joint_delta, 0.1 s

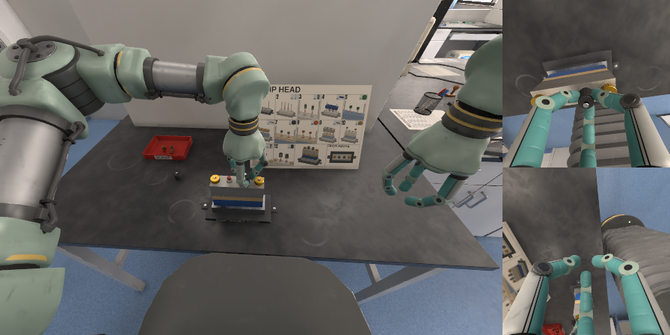R joints 111 62 -81 128 -114 133 60, 346 -290 1039, 0 0 -100, -77 64 0, 21, tips 0 -18 147, 16 10 146, -16 9 147. L joints 109 20 -97 108 -105 102 -16, 426 36 974, -1 0 -100, 33 -94 -1, 18, tips 0 17 146, 12 -12 146, -17 -4 146. Torso joints 295. Base. Head 3 45. Camera 107 3 1332, 70 4 -71, 5 -100 0

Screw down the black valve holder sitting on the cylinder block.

R500500500500500500500501i500500500m500500500 L520497475499526471126485t500494497i493515493m516498495 B500500500
